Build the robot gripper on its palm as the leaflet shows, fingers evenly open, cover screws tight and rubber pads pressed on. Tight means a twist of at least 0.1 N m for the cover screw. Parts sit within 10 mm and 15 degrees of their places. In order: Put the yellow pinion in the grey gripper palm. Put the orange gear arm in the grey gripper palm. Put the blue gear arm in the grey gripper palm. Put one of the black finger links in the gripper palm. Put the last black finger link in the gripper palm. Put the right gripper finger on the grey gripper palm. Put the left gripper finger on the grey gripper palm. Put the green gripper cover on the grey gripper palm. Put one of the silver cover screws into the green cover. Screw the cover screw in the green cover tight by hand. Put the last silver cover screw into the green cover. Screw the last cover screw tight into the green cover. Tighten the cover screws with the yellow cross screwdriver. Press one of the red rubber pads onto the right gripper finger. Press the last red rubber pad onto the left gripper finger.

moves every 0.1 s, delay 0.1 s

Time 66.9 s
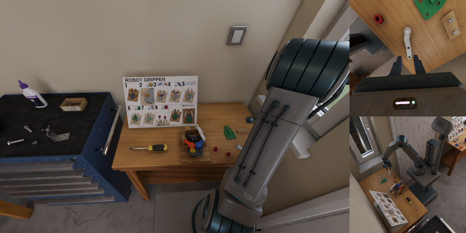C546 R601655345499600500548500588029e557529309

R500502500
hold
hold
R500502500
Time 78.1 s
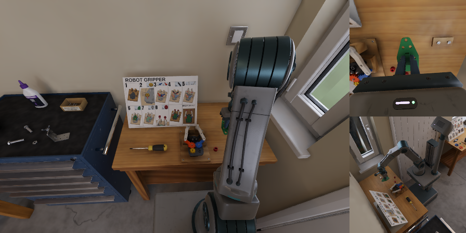C546 R569646372501600501599499511011e540529315

R445497471499502501500
R446499470499502500500
R446500471500503500500
R448501472
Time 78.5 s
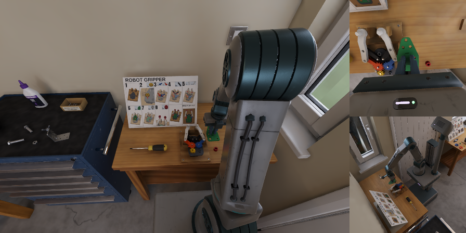C546 R545644359501600500600499507011e532523300

R455504475499502501500
R464506481
R478508489
R490509494500500500500
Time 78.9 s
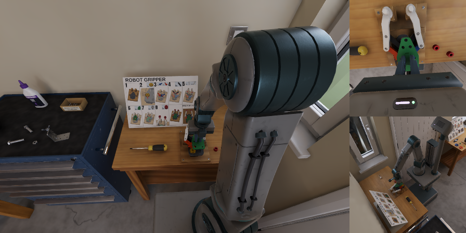C546 R527646350500600499600500505011e529520292

R497506499
R500503500
hold
R500500500
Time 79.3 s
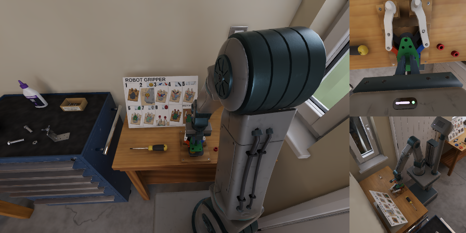C546 R526648349500600500600500505011e528521293

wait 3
R501500500
hold
R501501500
R501502500
hold
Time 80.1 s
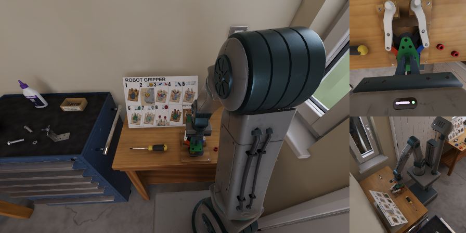C546 R526648349500600500600500505011e528521293

R500501500
R500502500
R500503500
hold
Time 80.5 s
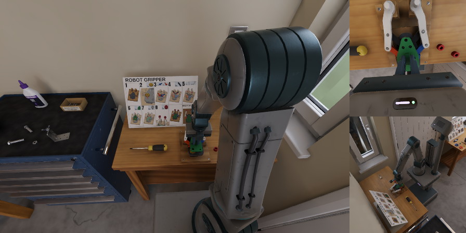C546 R526649349500600500600500505011e527521294

R500502500
R500502500
R500502500
R500501500500500500510
